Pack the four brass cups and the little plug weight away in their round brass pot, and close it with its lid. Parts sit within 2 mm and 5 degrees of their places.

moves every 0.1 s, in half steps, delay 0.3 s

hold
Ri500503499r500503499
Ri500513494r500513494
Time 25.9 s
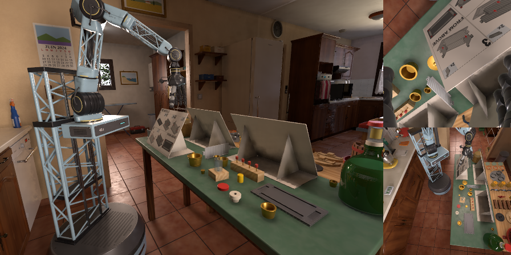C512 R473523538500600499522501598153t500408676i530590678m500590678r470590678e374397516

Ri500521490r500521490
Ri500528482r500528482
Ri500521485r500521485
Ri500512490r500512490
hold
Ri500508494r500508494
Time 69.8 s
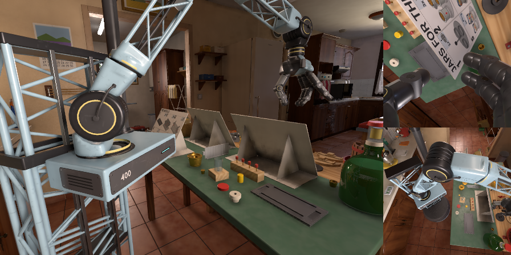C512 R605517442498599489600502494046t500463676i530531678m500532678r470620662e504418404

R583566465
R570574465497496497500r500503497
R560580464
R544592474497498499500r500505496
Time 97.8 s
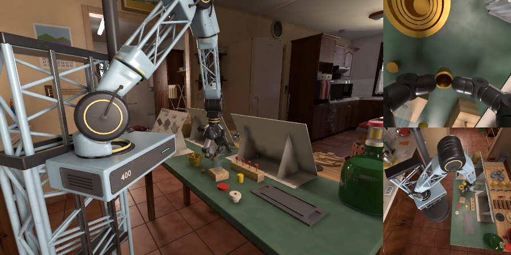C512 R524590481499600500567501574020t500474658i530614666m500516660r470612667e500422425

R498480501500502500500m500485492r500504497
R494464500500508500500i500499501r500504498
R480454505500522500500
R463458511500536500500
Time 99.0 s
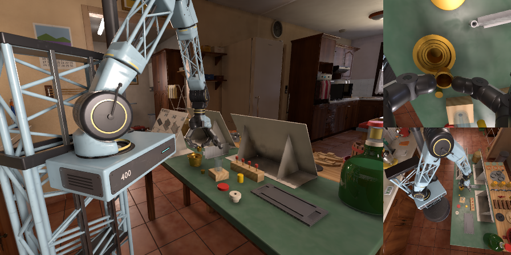C512 R504578487500600500598500518019t500473659i530603673m500516661r470606671e480412429

R496518499
R497504499
hold
hold
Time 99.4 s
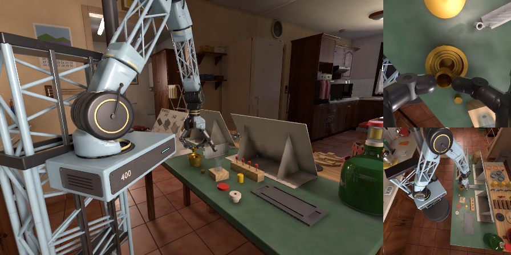C512 R499581489499600500600501499019t500473659i530603674m500516661r470604673e476412433

R504514499
R505528496
R504538499
R502536499
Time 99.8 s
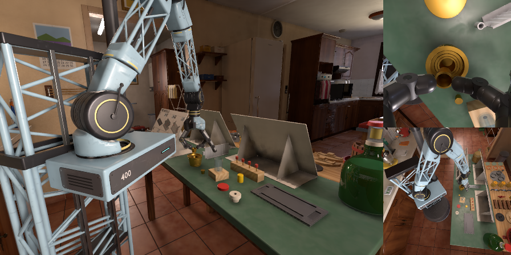C512 R499581489499600500600501500019t500473659i530603674m500516661r470604673e476412434

R499528498
R499522498500502500500t500508496i500504498m500489494r500501499
R497512499t500503499i500502499m500496498r500501500
R497506499t500499500i500499500m500501500r500501500
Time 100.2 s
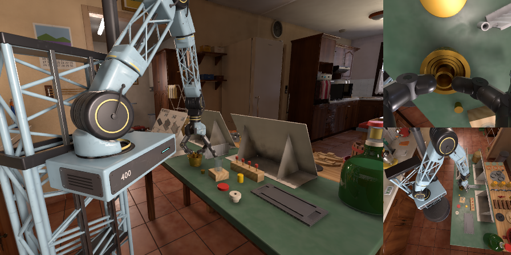C512 R500589489499600500600501500019t500473659i530603674m500516661r470604673e479416439

Ri500498501
Rt500498500m500501500r500499501
Rt500498500i500497502m500501500
Rt500496500i500501500m500504500r500503498
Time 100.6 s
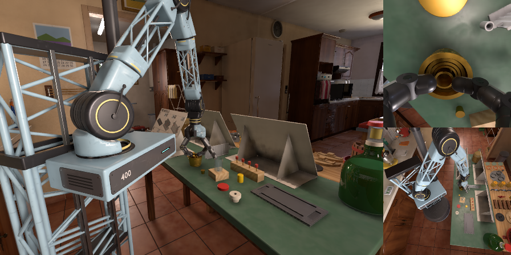C512 R500591488499600500600501499020t500473659i530603673m500517661r470605672e480418441

Rt500495500i500509494m500507500r500507496
Ri500515490r500512492
Rt500497500i500512492
R499496498i500516488m500502499r500513490
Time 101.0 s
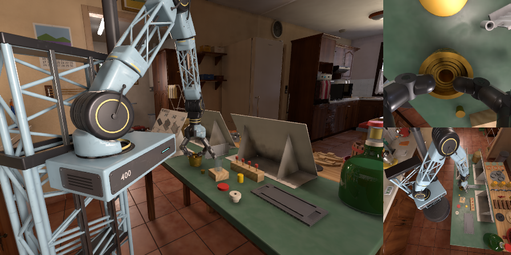C512 R500591488499600500600501499024t500471658i530602674m500519661r470605673e480418441

R499482496500496500500t500499500i500510492
R501470491500490500500t500501500i500509492r500509493
R508478474500472500500t500503500i500505495r500505495e511484460
R516494456500456500500t500504500r500503497
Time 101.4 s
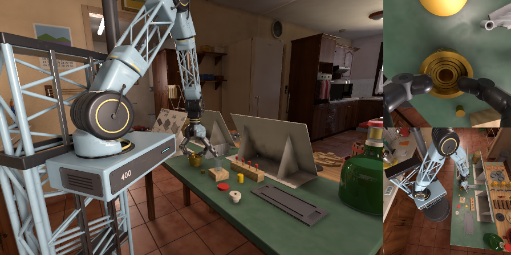C512 R499590488499600500600501499032t500468658i530617664m500524660r470617664e480418441

R522508441500446500500t500504500r500504496
R519514434500440500500
R521504431500440500500i500501499
R521492431500442500500
